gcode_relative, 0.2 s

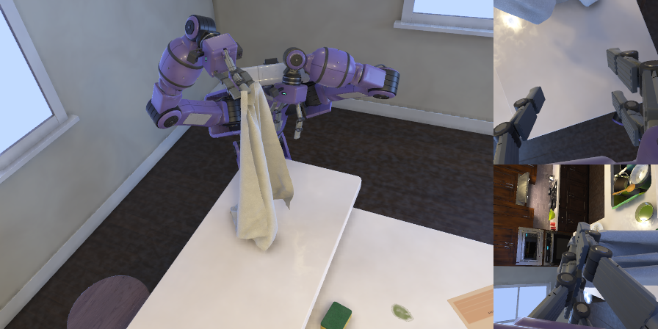R 585 -245 555, 92 18 -34, -33 -11 -94, 0. L 392 -64 228, 28 -29 -92, -81 -58 -7, 85. Camera 1472 -482 1111, -73 18 -66, 32 94 -10

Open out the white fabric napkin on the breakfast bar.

T1 G91 G1 X-0.9 Y3.8 Z0.3 A0.0 B0.0 C-0.2 S0.0
T2 G91 G1 X1.8 Y3.0 Z-7.4 A0.6 B1.0 C0.3 S84.5
